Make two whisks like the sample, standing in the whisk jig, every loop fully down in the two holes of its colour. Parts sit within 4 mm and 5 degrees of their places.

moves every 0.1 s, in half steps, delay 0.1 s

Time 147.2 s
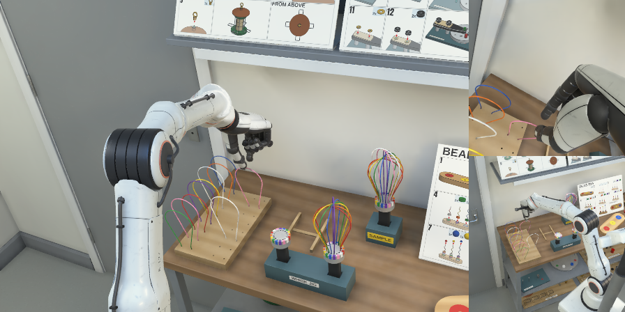C535 R476730568500600500554500584003t521549676i522584678m509562606r486557594l470555584e443631440

R499512494
R496524490
R496524493
R498516497
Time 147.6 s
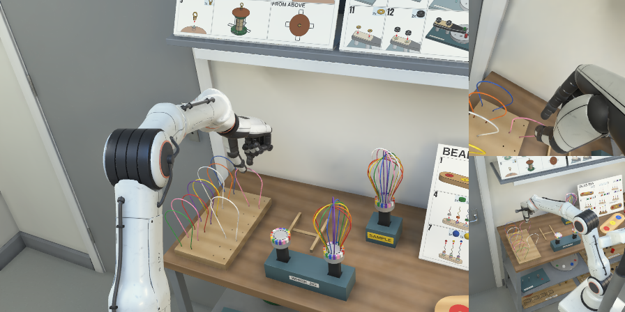C535 R475733567500600500554500584003t521549676i522584678m509562606r486557594l470555584e443631441

R501508497
hold
hold
Rt500502500i500498500
Rt500504500i501496500
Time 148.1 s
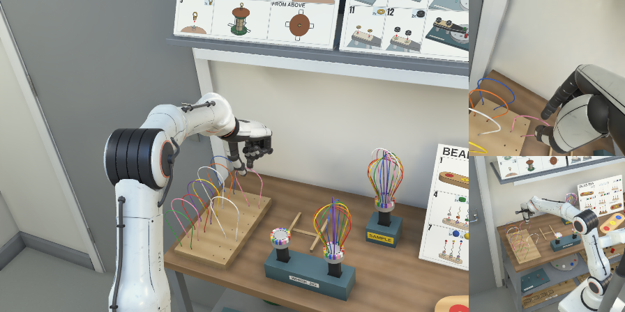C535 R475735567500600500554500584003t521549676i522584678m509562606r486557594l470555584e443632441

Rt500504500
Rt500504500i501496500
Rt500504500i500496500
Rt500504500i500496500
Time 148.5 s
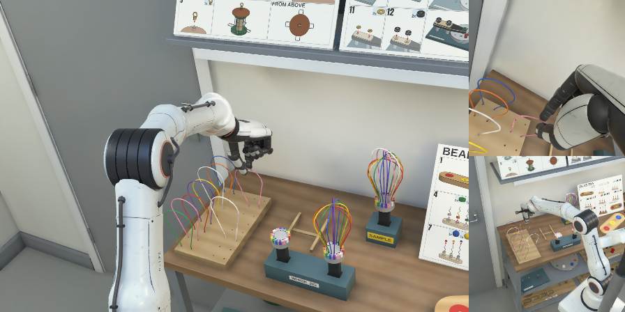C535 R475735567500600500554500584000t522554676i523579678m509562606r486557594l470555584e443632441

Rt500504500i500496500
Rt500500499i500499500
Rt500501499i500498499m500500498r500501498l500500498
Rt500503499i501496499m500500496r500501497l500501497
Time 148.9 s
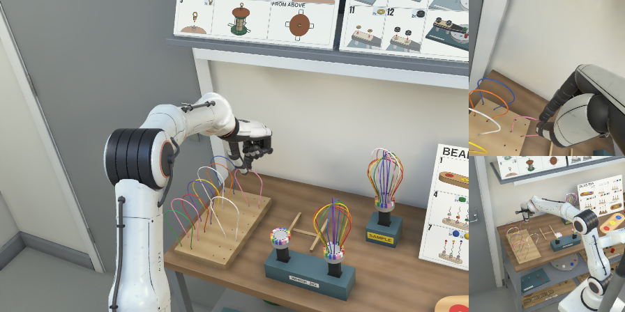C535 R475735567500600500554500584000t521556676i523577679m509562606r486557594l470555584e443632441

Rr500501496
Ri500497499m500500497l501501498
Rr500500498
Rm500500498
R500498500
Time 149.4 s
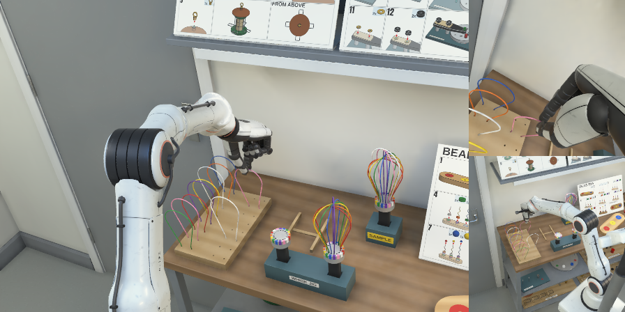C535 R475735567500600500554500584000t521556677i523576678m509562601r486558590l470557581e443632441

R502498503
R503498505
R505496504
R504494502
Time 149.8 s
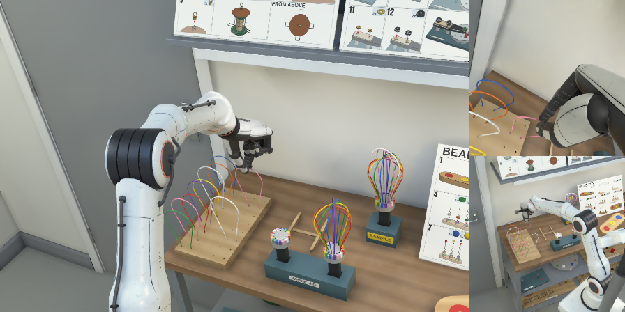C535 R476735568500600500554500584000t521556677i523576678m509562600r486558589l470557581e443632442

R502492503
R500488500
R501480497
R501468497
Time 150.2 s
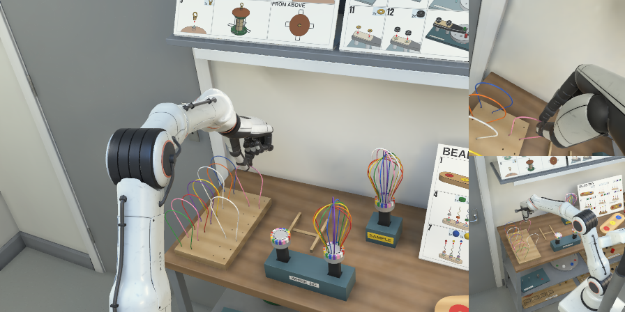C535 R476733569500600500554500584000t521556677i523576678m509562600r486558589l470557581e443632442

R503462498
R514464492
R527470483
R550474471
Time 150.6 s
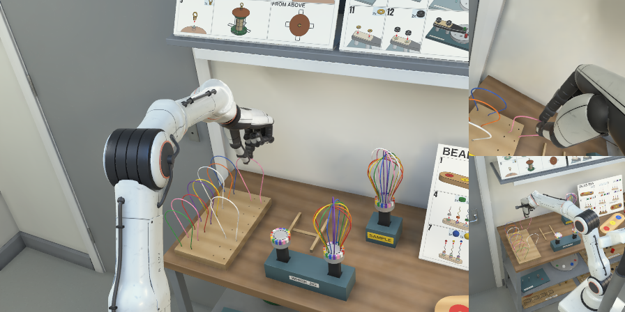C535 R478726568500600500554500584000t521556677i523576678m509562600r486558589l470557581e443631440

R572478460
R583470448498500501500
R583460441498502501500
R568440432500512500500
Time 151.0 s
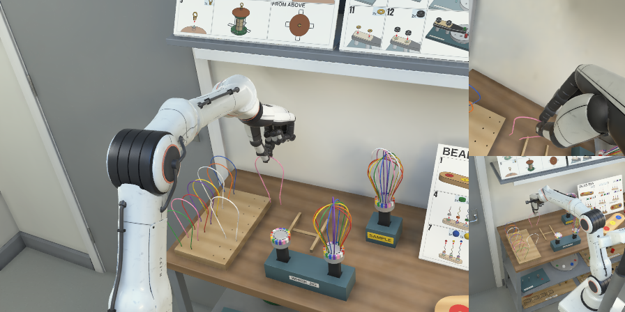C535 R493720559499600500554500584000t521556677i523576678m509562600r486558589l470557581e446629434

R548426425500522500500
R535416424499524498500
R531416424497522499500
R531414424497522499500
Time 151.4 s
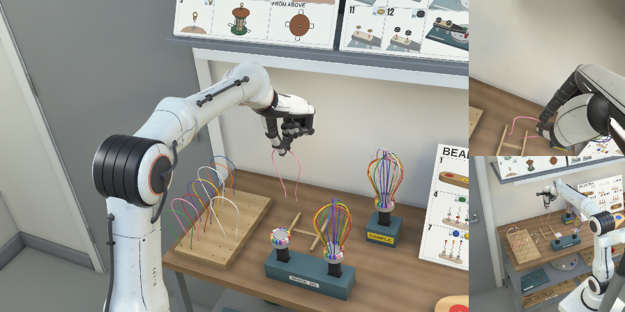C535 R504704543499600501566500575000t521556677i523577678m509562600r486558589l470557581e445623422

R531414424497524499500
R531416424497522499500
R531414424497522499500
R531412422496524500500
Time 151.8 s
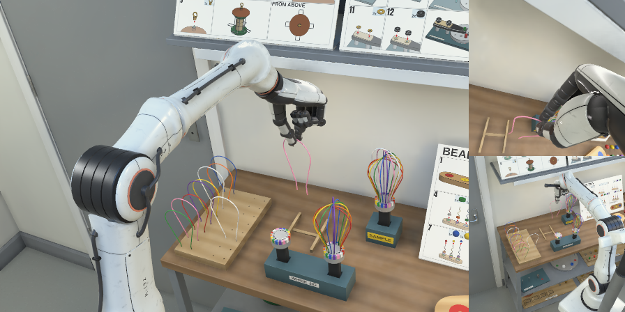C535 R511686527500600502577499563000t521556677i523577678m509562600r486558589l470557581e441620410

R529414425496522500500
R530416427497522499500
R528420428497522499500
R529434433497520499500
